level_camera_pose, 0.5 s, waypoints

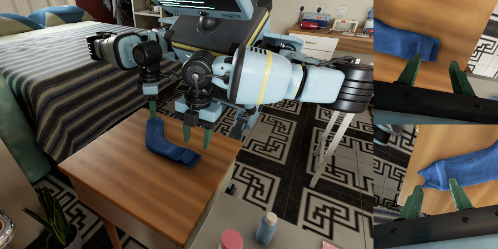R -120 411 665, 0 100 0, 12 0 -99, 47. L 31 382 458, 0 100 0, 87 0 -50, 50. Base. Camera 620, 0 58 81, 100 -1 0
R470603416500600500512500401047 L508595364500600500587500450050 B500500500

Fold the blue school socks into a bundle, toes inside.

R471606415500600500511500401044 L508595365
